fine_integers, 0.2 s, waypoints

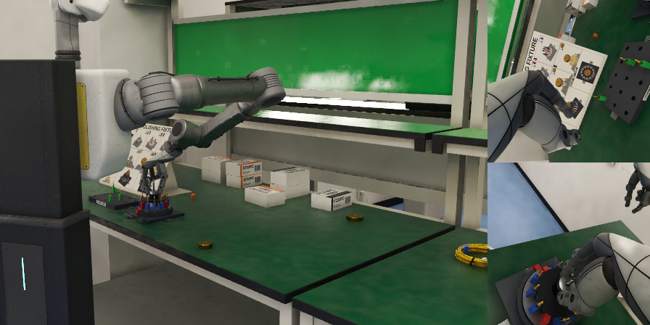R 451 -44 88, -4 1 -100, 2 100 1, 20, tips 16 33 134, 26 69 135, 4 68 135, -11 44 64. L 559 301 180, 44 26 -86, -64 76 -9, 10, tips 15 -32 134, 17 -70 135, 7 -47 80, -11 -44 71. Base. Camera -1227 -861 515, 94 28 -18, 28 -96 0
45081,-4381,8811,-242,-31022,-83,1951,1568,3289,13377,2553,6914,13548,394,6807,13502,-1061,4427,6365,55873,30053,18002,-9227,24454,1272,1043,1545,-3181,13441,1653,-6994,13517,715,-4693,7955,-1058,-4366,7088,0,0,0

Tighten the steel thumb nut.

45056,-4194,8846,-2677,-30928,8,436,1967,7384,11376,2197,4671,12707,512,4863,12479,-1061,4527,6065,55852,30098,18001,-9233,24455,1260,1031,1570,-3184,13444,1624,-6989,13508,709,-4702,7975,-1058,-4365,7097,-8,-4,2
